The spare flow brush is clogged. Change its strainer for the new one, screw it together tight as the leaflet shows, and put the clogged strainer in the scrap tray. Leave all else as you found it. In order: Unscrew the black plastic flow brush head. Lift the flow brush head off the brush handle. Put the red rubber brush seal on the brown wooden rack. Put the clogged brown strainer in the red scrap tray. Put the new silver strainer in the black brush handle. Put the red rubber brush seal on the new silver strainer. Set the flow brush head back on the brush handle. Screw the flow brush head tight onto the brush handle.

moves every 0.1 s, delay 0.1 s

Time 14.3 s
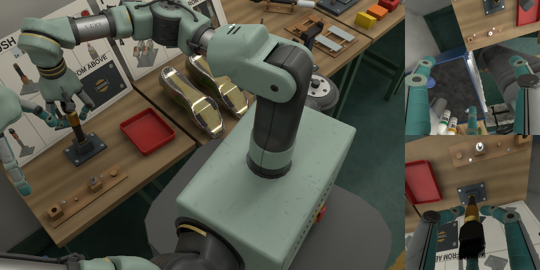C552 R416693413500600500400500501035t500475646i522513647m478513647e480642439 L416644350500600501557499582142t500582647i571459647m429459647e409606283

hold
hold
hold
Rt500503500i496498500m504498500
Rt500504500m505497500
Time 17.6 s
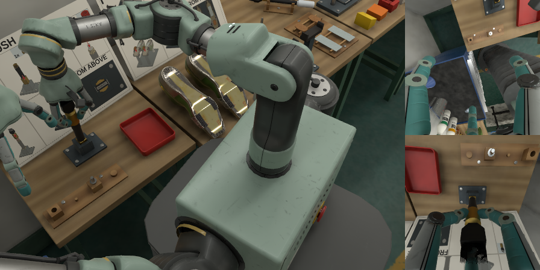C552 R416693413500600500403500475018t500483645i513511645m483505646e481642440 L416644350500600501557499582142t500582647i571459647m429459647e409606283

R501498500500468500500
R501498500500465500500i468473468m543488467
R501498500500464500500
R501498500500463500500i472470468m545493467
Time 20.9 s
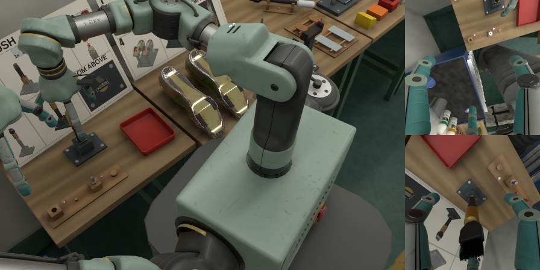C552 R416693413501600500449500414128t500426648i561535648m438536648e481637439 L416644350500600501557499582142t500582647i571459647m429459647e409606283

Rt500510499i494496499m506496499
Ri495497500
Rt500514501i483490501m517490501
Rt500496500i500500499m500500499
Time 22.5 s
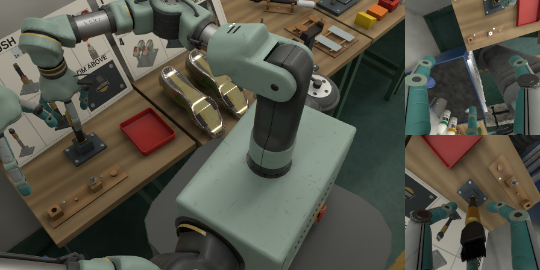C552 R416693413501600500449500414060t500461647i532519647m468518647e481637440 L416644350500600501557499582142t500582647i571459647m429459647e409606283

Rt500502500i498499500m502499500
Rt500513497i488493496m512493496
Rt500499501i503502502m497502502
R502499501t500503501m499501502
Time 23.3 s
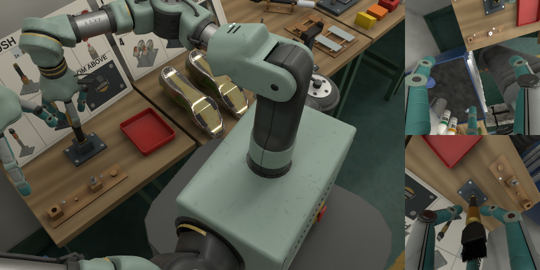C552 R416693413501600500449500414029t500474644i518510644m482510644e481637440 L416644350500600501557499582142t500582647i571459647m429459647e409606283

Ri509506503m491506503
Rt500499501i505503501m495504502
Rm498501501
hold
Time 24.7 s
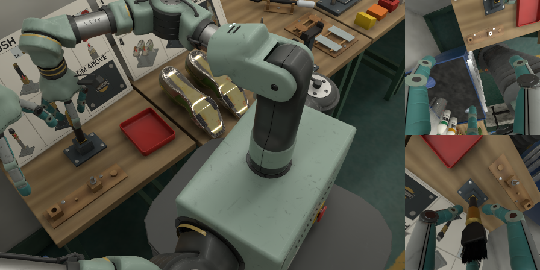C552 R416693413501600500449500414042t500471647i525514646m475514647e481638440 L416644350500600501557499582142t500582647i571459647m429459647e409606283

Rt500505500i496498500m505497500
Rt500505500i496498500m505497500
Rt500505500i496498500m505497500
Rt500505500i496498500m505497500
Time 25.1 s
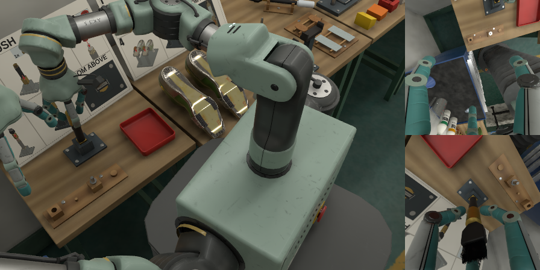C552 R416693413501600500449500414028t500479647i520512646m481511647e481638440 L416644350500600501557499582142t500582647i571459647m429459647e409606283

Rt500505500i496498500m505497500
Rt500505500i498499500m501500499
Rt500502499i497498499m505497498
Rt500505497i493496496m509495495
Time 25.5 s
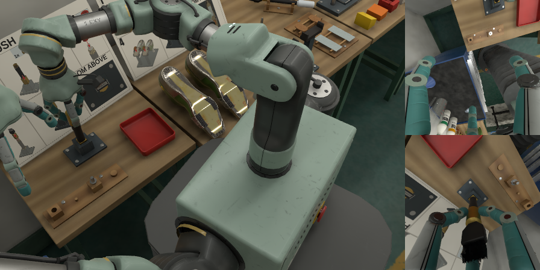C552 R416693413501600500449500414023t500482647i518511647m483510648e481638440 L416644350500600501557499582142t500582647i571459647m429459647e409606283

Rt500503497i494496497m508495496
Rt500503498i495497498m506497497
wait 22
R502499500500498501500
R502499500500492501500
R502499500500485500500
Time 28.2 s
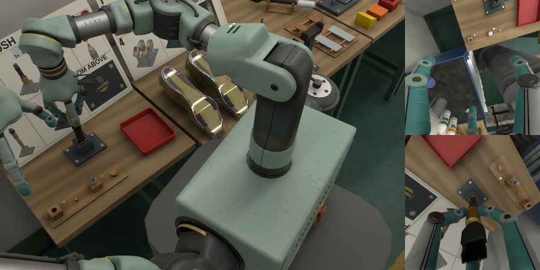C552 R415693413501600500449500414022t500482646i518510647m484509647e481638440 L416644350500600501557499582142t500582647i571459647m429459647e409606283

R502498500500481500500
R502498500500480500500
R502498500500480500500
R502498500500480500500
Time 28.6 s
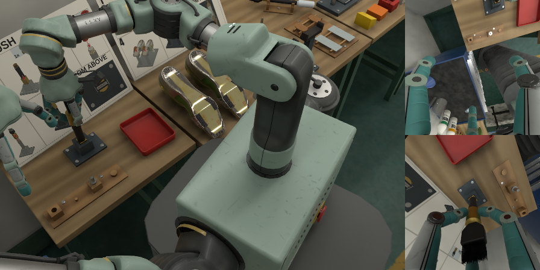C552 R415693413500600500466500406022t500482646i517510646m483509647e481637440 L416644350500600501557499582142t500582647i571459647m429459647e409606283

R502498500500479500500
R502499500500479500500i496496498m508497497
R502499500500479500500
R502499500500479500500
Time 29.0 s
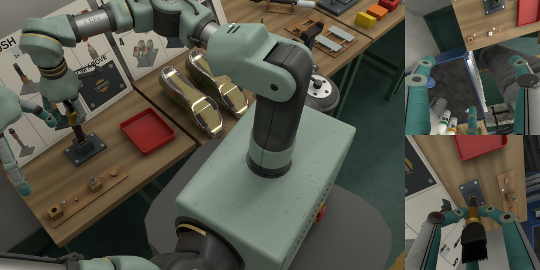C552 R415693413500600500488500401022t500482646i517511646m483509647e482636440 L416644350500600501557499582142t500582647i571459647m429459647e409606283

R502498500500480500500t500504499
R502498500500480501500
R502498500500480501500i496496498
R502499500500479501500t500505498m508498497
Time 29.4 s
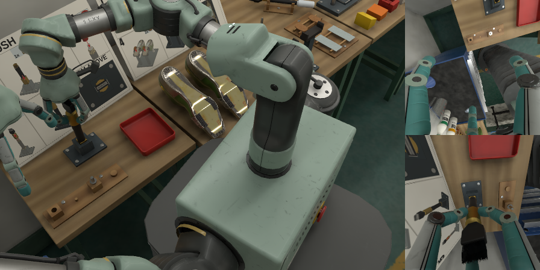C552 R415693413500600500511500401022t500482646i517510646m484508647e482635439 L416644350500600501557499582142t500582647i571459647m429459647e409606283

R502499500500479500500
R502499500500479500500m509497496
R502498500500480500500i495495497
R502498500500482500500
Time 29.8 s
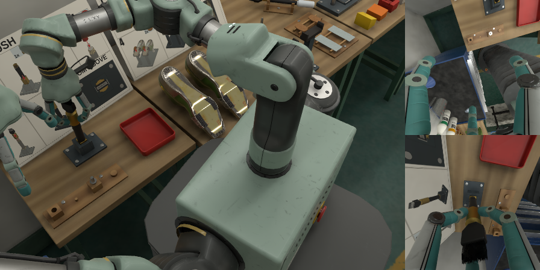C552 R415693413500600500534500406022t500482646i518510646m484509647e482634439 L416644350500600501557499582142t500582647i571459647m429459647e409606283

R502499500500488500500
hold
hold
hold
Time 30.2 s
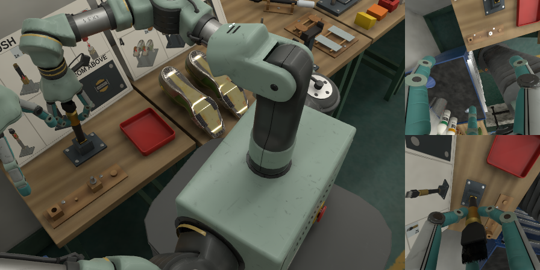C552 R415693413500600500549500413022t500482646i518509646m484509647e482633439 L416644350500600501557499582142t500582647i571459647m429459647e409606283

hold
R502498501500494500500
R502498500500479500500
R502498500500464500500
R502498500500454500500
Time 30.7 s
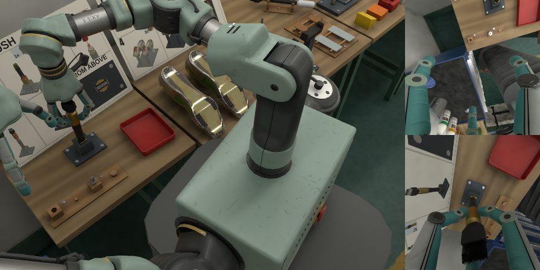C552 R415693413500600500555500416022t500482646i518509646m484509647e482633439 L416644350500600501557499582142t500582647i571459647m429459647e409606283

R503498500500450500500
R502498500500449501500
R502498500500448501500
R502498500500448500500
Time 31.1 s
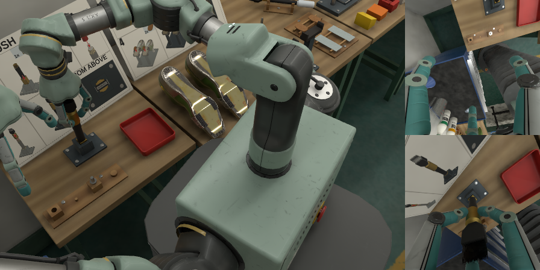C552 R415693412500600500593500462022t500482646i518509646m484509647e482630439 L416644350500600501557499582142t500582647i571459647m429459647e409606283

R502498500501448500500
R502498500501448500500
R502498500500448500500i495498498m507498497
R502498500500448500500
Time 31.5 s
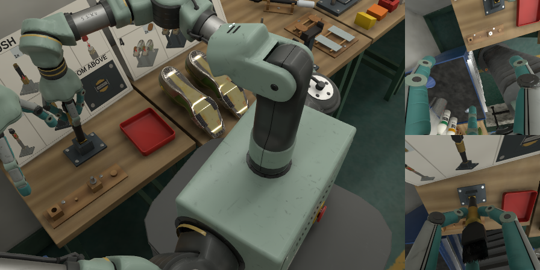C552 R416693412500600501599500512022t500482646i518509646m484509647e482629438 L416644350500600501557499582142t500582647i571459647m429459647e409606283

R502498500500449500500
R502498500500448500500
R502498500500448500500
R502498500500448500500
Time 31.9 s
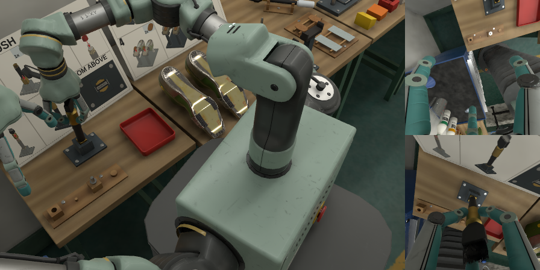C552 R416693412499600500576500565022t500482646i518510646m484509647e482627437 L416644350500600501557499582142t500582647i571459647m429459647e409606283

R502498500500448500500
R502498500500448500500i495496498m508497497
R502498501500448500500
R502498501500449500500
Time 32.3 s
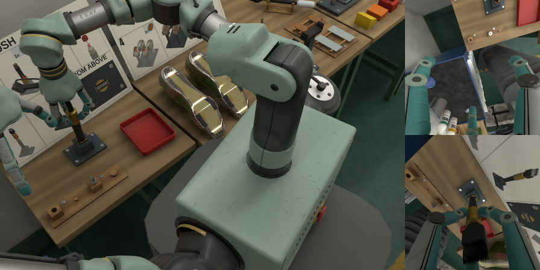C552 R416693412500600500521500598022t500482646i518510646m484509647e482625437 L416644350500600501557499582142t500582647i571459647m429459647e409606283

R502498501500449500500
R502498500500448500500
R502498500500448500500
R502498500500448500500
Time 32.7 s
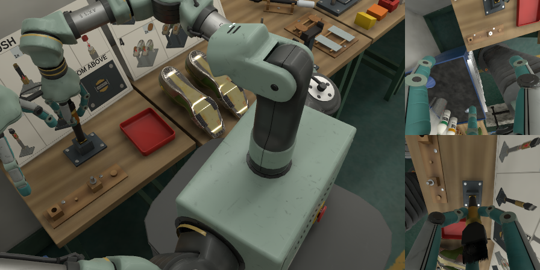C552 R417693413500600500471500596022t500482646i518510646m484509647e482624437 L416644350500600501557499582142t500582647i571459647m429459647e409606283

R502499500500454500500
R502499500500469500500
hold
hold
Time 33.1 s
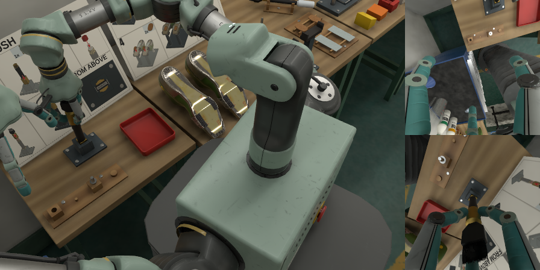C552 R417693413500600500427500569022t500482646i518510646m484509647e482624436 L416644350500600501557499582142t500582647i571459647m429459647e409606283

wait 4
R502498500
hold
R502497500
hold
R502496500
hold
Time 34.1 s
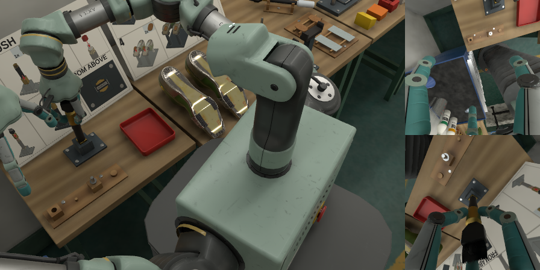C552 R417693413500600500424500565022t500482646i518510647m484509647e482623436 L416644350500600501557499582142t500582647i571459647m429459647e409606283

R502499500
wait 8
Ri493497497m508496496
hold
hold
hold
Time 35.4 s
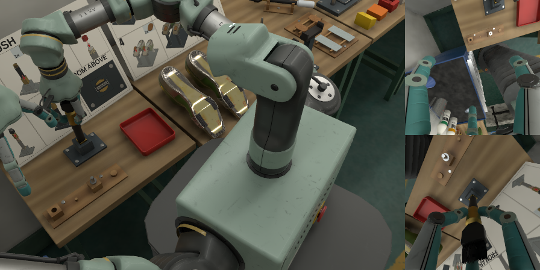C552 R417693413500600500424500565023t500481647i519510647m483509647e482623436 L416644350500600501557499582142t500582647i571459647m429459647e409606283

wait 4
Rt500503499i496498498m505497498
Rt500501500i499500500m501500500
Rt500499500i501501500m499501500
Rt500497500i502501500m498501500
Rt500496500i503502500m497502500
Rt500496500i503502500
Rm497502500
Ri500500499
Rt500499500i499500500
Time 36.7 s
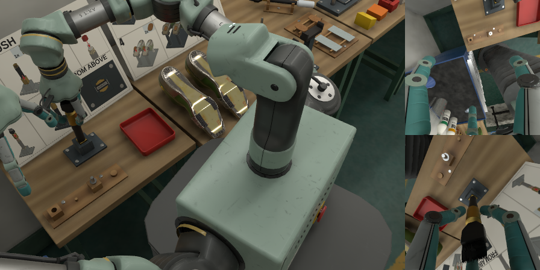C552 R417693413500600500424500565032t500477647i522512647m480512647e482623436 L416644350500600501557499582142t500582647i571459647m429459647e409606283

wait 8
R502499500500505500500
R502499500500517500500
R501499500500529500500
R501499500500537500500
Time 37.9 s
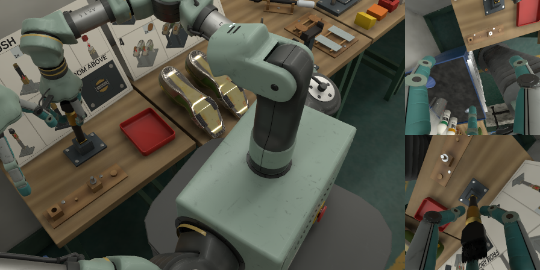C552 R417693413500600500428500569032t500476647i521512647m479512647e482623436 L416644350500600501557499582142t500582647i571459647m429459647e409606283

R501499500500540500500
R502499500500541501500
R502499500500541501500
R502498501500541501500
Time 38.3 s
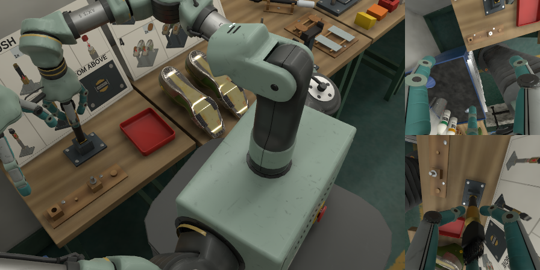C552 R417693413500600500463500593032t500476647i521512647m479512647e482624436 L416644350500600501557499582142t500582647i571459647m429459647e409606283

R501498501500541500500
R501498500500541500500
R501499500500541500500
R502499499500541500500
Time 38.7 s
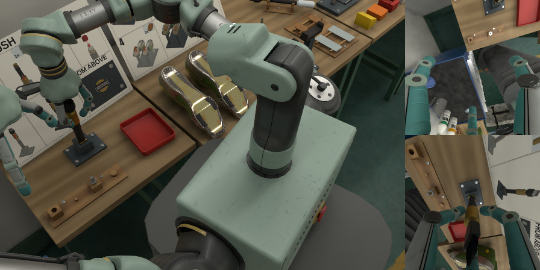C552 R416693413500600500509500600032t500476647i521512647m479512647e482625437 L416644350500600501557499582142t500582647i571459647m429459647e409606283

R502499500500541500500
R502499500500541501500
R502499500500541501500
R502499500500541501500
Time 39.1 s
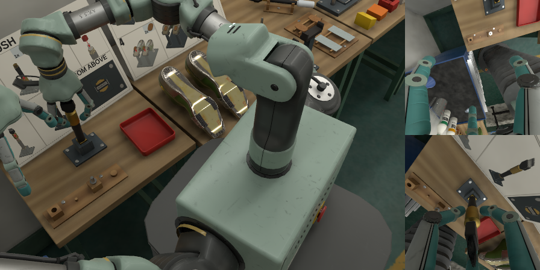C552 R416693412500600500552500585032t500476647i521512647m479512647e482625437 L416644350500600501557499582142t500582647i571459647m429459647e409606283

R502498500500542500500
R501498500500542500500
R501499500500541500500
R502499500500541500500
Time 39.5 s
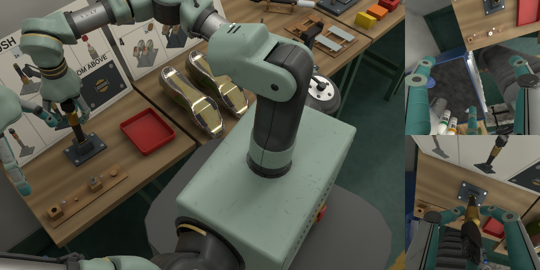C552 R416693412499600500585500552032t500476647i521512647m479512647e482626437 L416644350500600501557499582142t500582647i571459647m429459647e409606283

R502499500500541500500
R502499500500541500500
R502499500500541501500
R502499500500541501500
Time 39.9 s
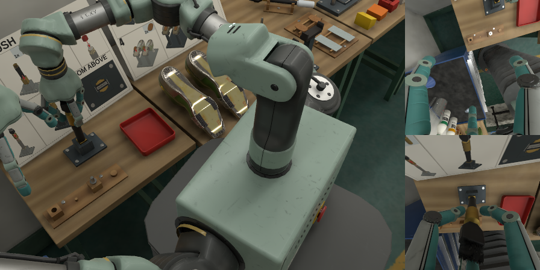C552 R416693412500600501600500509032t500476647i521512647m479512647e482627437 L416644350500600501557499582142t500582647i571459647m429459647e409606283

R502498500500541501500
R502498500499542500500
R502499501499542500500
R501499501500537500500
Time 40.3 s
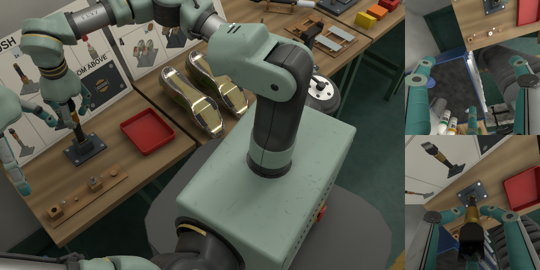C552 R416693412499600501593501463032t500476647i521512647m479512647e482628438 L416644350500600501557499582142t500582647i571459647m429459647e409606283

R501499500500524500500
R501499500500512500500
R502499499
hold
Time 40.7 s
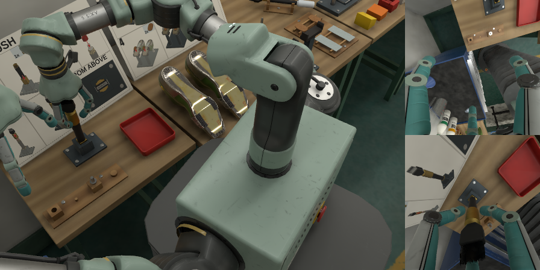C552 R415693413500600501576501435032t500476647i521512647m479512647e482629438 L416644350500600501557499582142t500582647i571459647m429459647e409606283

hold
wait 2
Rt500505500i496497500m506497500
hold
Rt500505500i496497500m506497499
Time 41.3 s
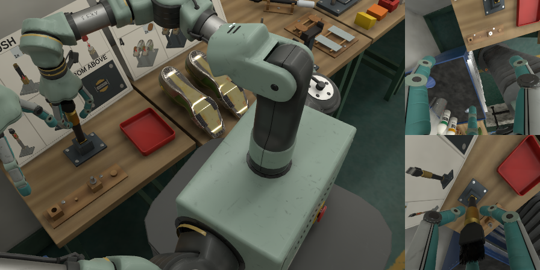C552 R415693412500600500576501435028t500478647i519511647m481511647e482629438 L416644350500600501557499582142t500582647i571459647m429459647e409606283

Rt500503500i495497500m506496499
Rt500500499i495498500m501499499
Rt500504498i496498498m505497497
Rt500507497i493496496m509495495
Rt500505498i495498497m507496497
hold
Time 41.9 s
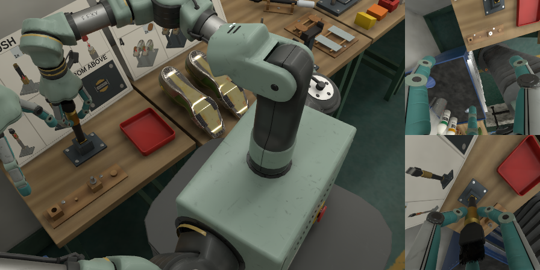C552 R415693412500600500576501435022t500481646i516509647m484510647e482629438 L416644350500600501557499582142t500582647i571459647m429459647e409606283

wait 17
R502498500500494500500
R502498500500479500500
R502498500500464500500
R502498500500454500500
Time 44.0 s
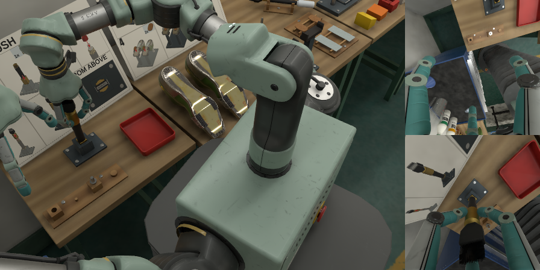C552 R416693412500600500583500444022t500481646i516509647m483509647e482628438 L416644350500600501557499582142t500582647i571459647m429459647e409606283

R502498500500450501500
R502498500500449501500
R502498500500449500500
R502498500500448500500
